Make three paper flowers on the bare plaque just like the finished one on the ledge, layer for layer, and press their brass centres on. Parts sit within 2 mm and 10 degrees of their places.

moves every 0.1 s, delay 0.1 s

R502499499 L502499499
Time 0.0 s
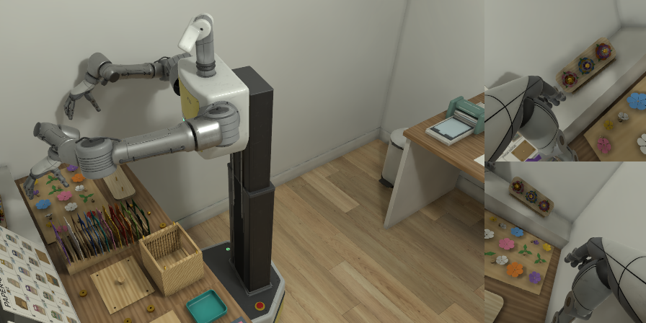C538 R327770680500600500409500458104t509490633i525612635m507613635r489613631e415750742 L323780568500600500591500541104t509510633i525388635m506387635r489387631e397702512

Li499500500m500502500
Li497500500m499521498r500511501
R501498500 L501499500i494500500m499547484r499545493
Li493500500m500558458r499563468
Lm501541454r500553443
Li497500500m501517467r501524450
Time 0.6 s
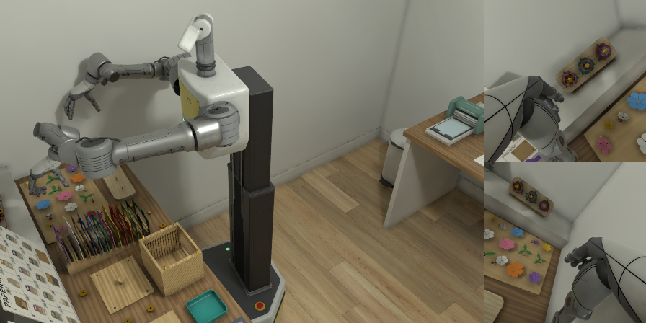C538 R327769680500600500409500458104t509490633i525612635m507613635r489613631e415750742 L322780568500600500591500541078t509510633i518388634m505445606r488444611e397702512

hold
Lm500501493r501500492
hold
R502496500 L502496499
R502490500e498491499 L502490499e499492501
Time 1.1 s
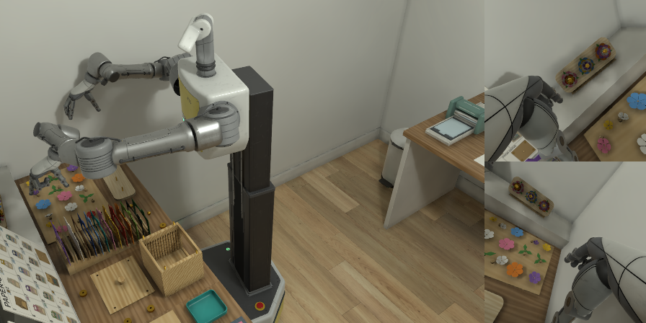C538 R327769680500600500409500458104t509490633i525612635m507613635r489613631e415749742 L322780568500600500591500541074t509510633i516388634m506453581r489457572e397702512

R502483499e499484499 L502483500m500500499e499485502
R502482499e499482499 L502481500e499483502
R502487499e498488499 L502487499e499490502
hold
hold
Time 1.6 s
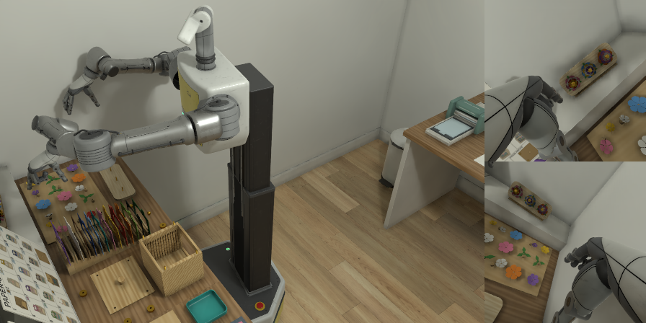C538 R327763680500600500409500458104t509490633i525612635m507613635r489613631e415743742 L323774568500600500591500541074t509510633i516388634m506453580r489457572e397696512

L501500500
hold
hold
hold
hold
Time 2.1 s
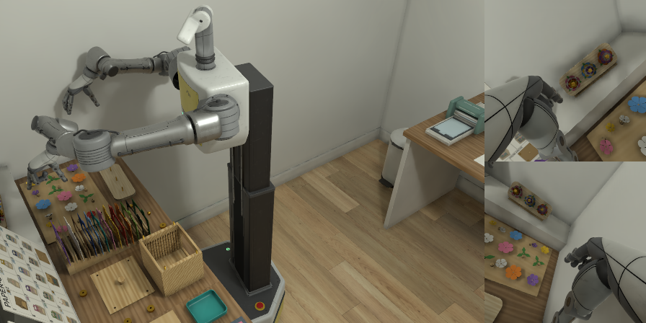C538 R327763680500600500409500458104t509490633i525612635m507613635r489613631e415743742 L323774568500600500591500541074t509510633i516388634m506453580r489457572e397696512

hold
R501499500
hold
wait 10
L505502500504499499500
L511507501512496498500e506511487
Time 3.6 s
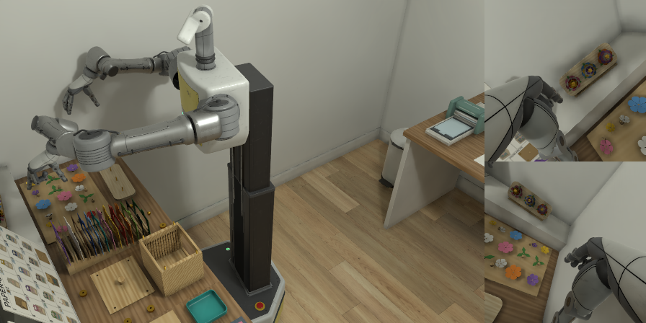C538 R327763680500600500409500458104t509490633i525612635m507613635r489613631e415743742 L323774568500600500591500541074t509510633i516388634m506453580r489457572e397696512

L519512502523491495500e512517476
L527514504533486493500e520522464
L533510504543480490500e529530455
R502499499 L536503501551473488500e541537446
L535489493558466486500e554540441
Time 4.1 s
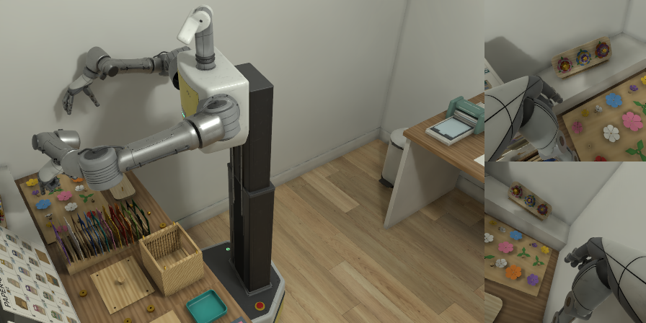C538 R327763680500600500409500458104t509490633i525612635m507613635r489613631e415743742 L333779572505590543581471551074t509510633i516388634m506453580r489457572e405704498

L531477480562459484500e566541441
L525466462565453482500e578538443
L521461442565449481500e586533449
L519462421563447481500e592525456
L519468405559447481500e594517465
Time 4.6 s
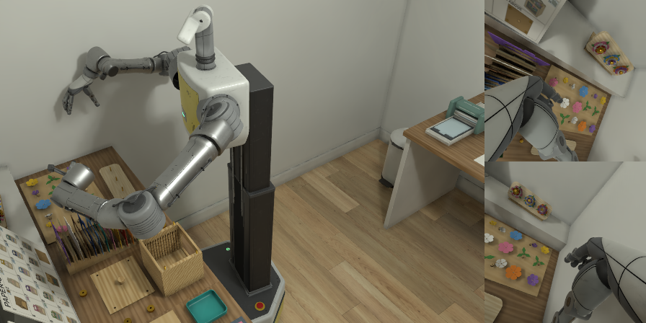C538 R327763680500600500409500458104t509490633i525612635m507613635r489613631e415743742 L344764561461512591529407524074t509510633i516388634m506453580r489457572e439721469

L523477396554447482500e590510475
L529487396549450483500e585504483
L534495403543454486500
L535501415535460489500
L533505431527467491500
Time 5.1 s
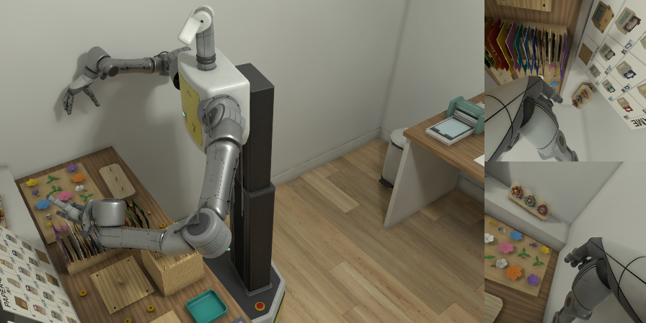C538 R327763679500600500409500458104t509490633i525612635m507613635r489613631e415743742 L354752508403480516510414451074t509510633i516388634m506453580r489457571e482720456

L528505449520474494500e535492500
L520504468512483496500e522496501
L511503485506491498500e510500501
L504500495e502499500
Le500501500
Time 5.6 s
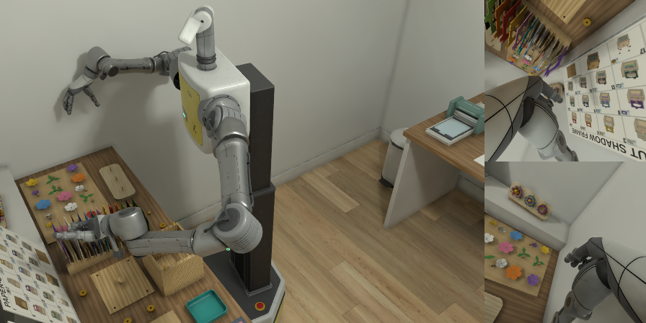C538 R327763679500600500409500458104t509490633i525612635m507613635r489613631e415743742 L366755483404492473524430433074t509510633i516388634m506453580r489457571e498716456

hold
hold
hold
hold
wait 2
L501498500501499500500
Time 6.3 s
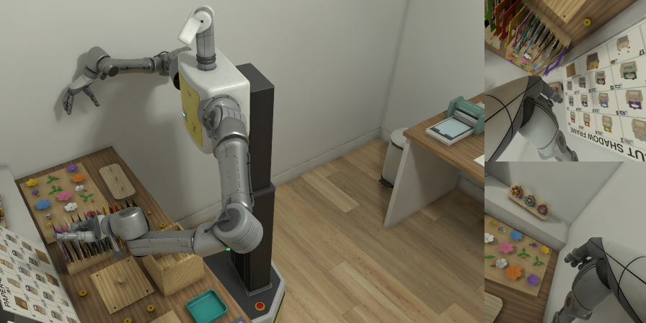C538 R327763679500600500409500458104t509490633i525612635m507613635r489613631e415743742 L366755483404492472525430433074t509510633i516388634m506453580r489457571e498716456

L499494496505496501500
L497488490513489502500
L495483482524482503500
L496479473534475504500e503517504
L501481466542469505500e506523506
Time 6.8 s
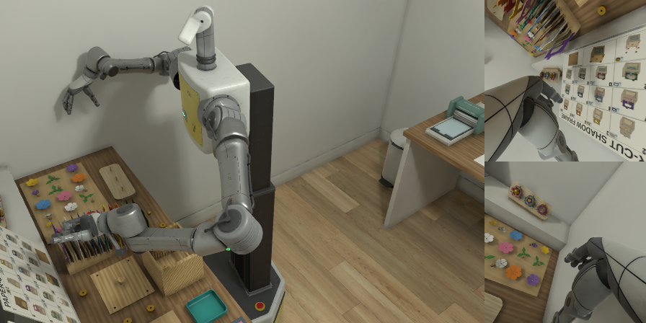C538 R327763679500600500409500458104t509490633i525612635m507613635r489613631e415743742 L365750477411499454540449424074t509510633i516388634m506453580r489457571e498717456

L509487462550464504500e507525507
L517496462556461503500e508526508
L526506466559459501500e511527509
L534514471558458499500e510528511
L540518477556457496500e508527511
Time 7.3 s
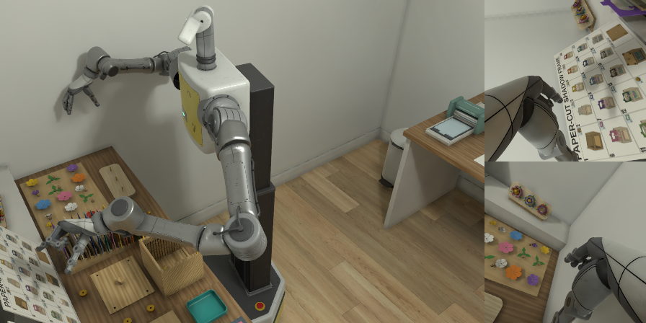C538 R327763679500600500409500458104t509490633i525612635m507613635r489613631e415743742 L373750457452556433586516453074t509510633i516388634m506453580r489457571e503728459

L543520485552459494500e507523510
L543520496546463492500e505520509
L541517504539468490500e504518508
L536513510531475490500e502514507
L529508510523482491500e502510505
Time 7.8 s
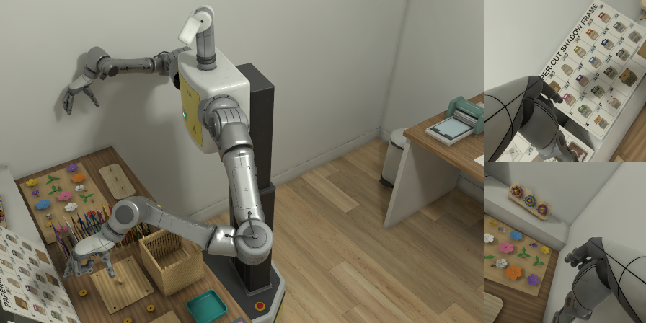C538 R327763679500600500409500458104t509490633i525612635m507613635r489613631e415743742 L396762456492598483594513530074t509510633i516388634m506453580r489457571e508739464

L520505508515489494500e501505503
L510501504507494497500e499503501
L504500501502498498500
hold
hold
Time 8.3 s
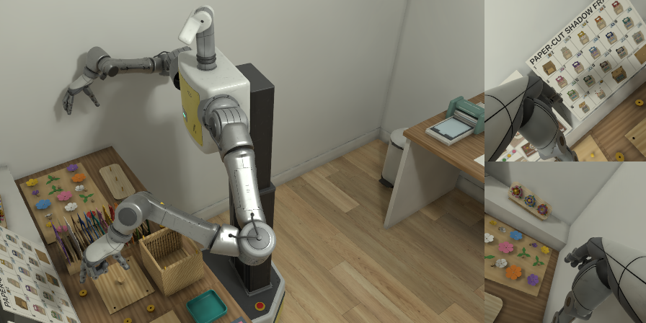C538 R327763679500600500409500458104t509490633i525612635m507613635r489613631e415743742 L402764459500600501590500544074t509510633i516388634m506453580r489457571e510742466

hold
hold
hold
L502498501
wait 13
R503503499500499500500
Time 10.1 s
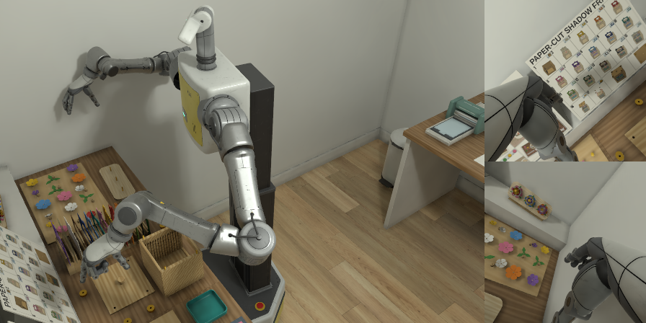C538 R327763679500600500409500458104t509490633i525612635m507613635r489613631e415743742 L403764459500600500590500544074t509510633i516388634m506453580r489457571e509742466

R509513494499494498500
R519530486497488496500
R533547478494481493500e520510500
R547559470491476493500e529512501
R561567464486473493500e537513500
